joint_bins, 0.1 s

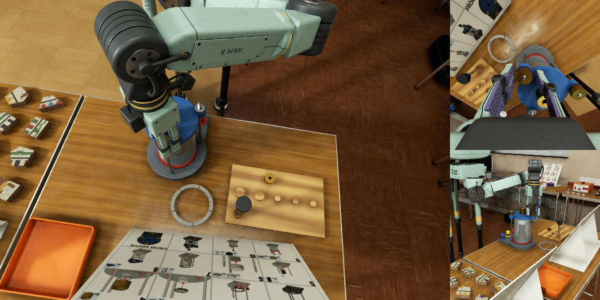R joints -60 101 68 111 71 106 166, 650 22 984, 0 0 -100, -67 -74 0, 42. Torso joints 615. Base. Camera 883 134 1457, -43 4 -90, -8 99 8

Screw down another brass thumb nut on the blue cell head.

126 133 131 128 125 124 100 88 128 128 128 128
